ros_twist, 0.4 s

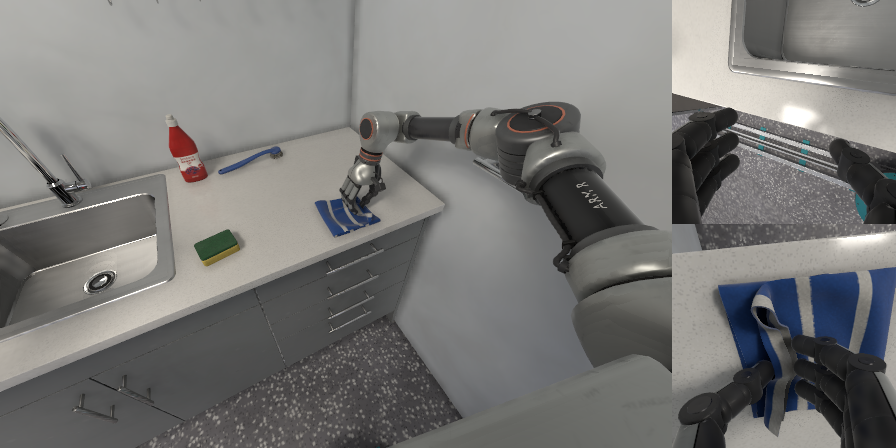R 692 -247 163, -3 18 -98, -15 97 18, 16, tips 0 -18 145, 23 16 147, 0 16 146, -23 16 147. L 462 531 313, 6 45 -89, 25 -87 -42, 80, tips 0 50 145, 23 -48 146, 0 -48 147, -23 -48 146. Base. Camera 128 -22 683, 68 -19 -71, -27 -96 0

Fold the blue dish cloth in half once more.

right_twist: {linear: {x: 0.006, y: -0.031, z: 0.000}, angular: {x: -0.56, y: -0.11, z: 0.00}}
right_gripper: {position: 0.016}
right_thumb: {thumb_x: 0.000, thumb_y: 0.000, thumb_z: 0.000}
right_index: {index_x: 0.000, index_y: 0.000, index_z: 0.000}
right_middle: {middle_x: 0.000, middle_y: 0.000, middle_z: 0.000}
right_ring: {ring_x: 0.000, ring_y: 0.000, ring_z: 0.000}
left_twist: {linear: {x: 0.000, y: 0.000, z: 0.000}, angular: {x: 0.00, y: 0.00, z: 0.00}}
left_gripper: {position: 0.080}
left_thumb: {thumb_x: 0.000, thumb_y: 0.000, thumb_z: 0.000}
left_index: {index_x: 0.000, index_y: 0.000, index_z: 0.000}
left_middle: {middle_x: 0.000, middle_y: 0.000, middle_z: 0.000}
left_ring: {ring_x: 0.000, ring_y: 0.000, ring_z: 0.000}
cmd_vel: {linear: {x: 0.000, y: 0.000}, angular: {z: 0.000}}
